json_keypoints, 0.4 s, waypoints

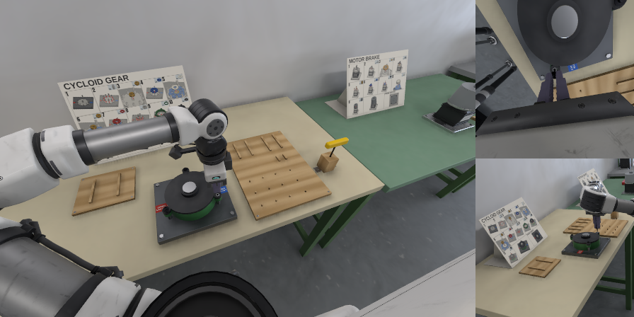R 568 -80 93, -1 0 -100, 99 -12 -1, 8. Base. Camera 246 -28 535, 66 -24 -72, -34 -94 0
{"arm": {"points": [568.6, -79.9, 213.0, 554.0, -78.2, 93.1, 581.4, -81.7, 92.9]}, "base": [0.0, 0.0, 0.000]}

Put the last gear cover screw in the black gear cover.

{"arm": {"points": [568.3, -80.7, 200.6, 557.5, -79.6, 80.7, 577.3, -82.1, 80.6]}}
